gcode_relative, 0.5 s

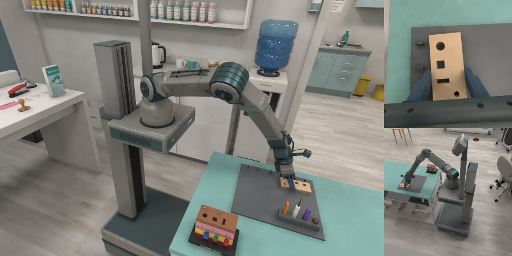R 695 32 23, 45 6 -89, 11 -99 -1, 56. Base. Camera 515 -763 666, -30 81 -50, 93 37 5

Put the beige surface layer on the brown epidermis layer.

G91 G1 X-15.4 Y-25.7 Z64.9 A0.0 B0.0 C-7.4 S46.7
